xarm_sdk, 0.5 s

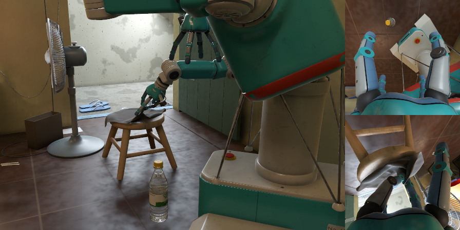R 583 -298 305, 58 -8 -81, 81 0 58, 0, tips 0 1 123, 83 0 119, 0 9 126, -81 0 120. L 290 -12 562, 0 0 -100, 0 -100 0, 126, tips 0 73 123, 73 0 123, 0 -73 123, -73 0 123. Camera 29 930 670, 32 -91 -28, -94 -33 1
right.set_servo_cartesian([583.0, -297.6, 305.3, 144.3, 4.1, 87.4])
right.set_gripper_position(0)
right.move_thumb(0.0, 0.7, 123.4)
right.move_index(82.7, 0.0, 118.8)
right.move_middle(0.0, 8.9, 126.1)
right.move_ring(-80.8, 0.0, 120.1)
left.set_servo_cartesian([289.5, -12.2, 561.7, 180.0, 0.2, 0.0])
left.set_gripper_position(850)
left.move_thumb(0.0, 72.7, 123.1)
left.move_index(72.8, 0.0, 123.1)
left.move_middle(0.0, -72.8, 123.1)
left.move_ring(-72.8, 0.0, 123.1)

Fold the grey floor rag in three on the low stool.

right.set_servo_cartesian([629.0, -300.5, 354.4, 162.4, 5.8, 113.2])
right.move_thumb(0.0, 15.7, 113.6)
right.move_index(77.6, 0.0, 120.7)
right.move_middle(0.0, -18.1, 107.5)
right.move_ring(-84.5, 0.0, 117.5)
